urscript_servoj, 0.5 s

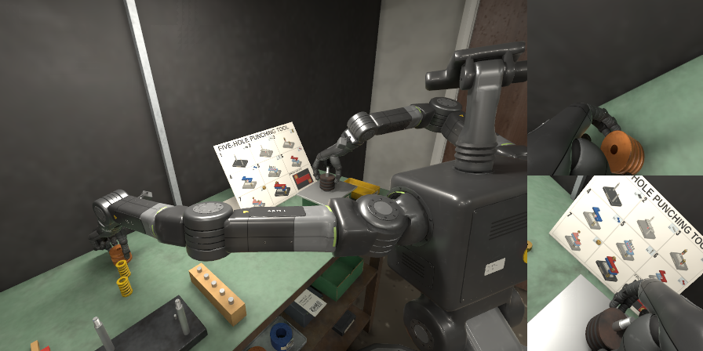R joints 115 13 -90 106 74 -72 66, 445 96 134, 0 0 -100, 85 53 0, 55, tips 15 11 125, 24 81 125, 6 81 125, -10 40 66, -22 39 60. L joints 116 76 -119 36 103 -50 -2, 446 809 38, 0 0 -100, -76 -64 0, 54, tips 15 -12 124, 24 -81 125, 6 -81 126, -10 -40 66, -21 -39 59. Torso joints 205. Base. Camera -298 551 553, 87 -26 -42, -31 -95 -7
servoj([2.0135, 0.2308, -1.5720, 1.8430, 1.2991, -1.2551, 1.1527]) # right
rq_move(109) # right
set_thumb([0.015, 0.011, 0.125]) # right
set_index([0.024, 0.081, 0.125]) # right
set_middle([0.006, 0.081, 0.125]) # right
set_ring([-0.010, 0.040, 0.066]) # right
set_little([-0.022, 0.039, 0.060]) # right
servoj([2.0179, 1.3311, -2.0738, 0.6351, 1.7893, -0.8710, -0.0267]) # left
rq_move(111) # left
set_thumb([0.015, -0.012, 0.124]) # left
set_index([0.024, -0.081, 0.125]) # left
set_middle([0.006, -0.081, 0.126]) # left
set_ring([-0.010, -0.040, 0.066]) # left
set_little([-0.021, -0.039, 0.059]) # left
set_torso([0.205])
set_base([0.000, 0.000, 0.0000])

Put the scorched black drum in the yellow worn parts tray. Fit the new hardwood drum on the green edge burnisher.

rq_move(172) # right
set_thumb([0.018, 0.049, 0.116]) # right
set_index([0.022, 0.061, 0.122]) # right
set_middle([0.006, 0.062, 0.120]) # right
set_ring([-0.010, 0.040, 0.063]) # right
set_little([-0.021, 0.040, 0.058]) # right
rq_move(173) # left
set_thumb([0.019, -0.055, 0.111]) # left
set_index([0.022, -0.058, 0.121]) # left
set_middle([0.006, -0.059, 0.118]) # left
set_ring([-0.010, -0.040, 0.062]) # left
set_little([-0.021, -0.039, 0.056]) # left
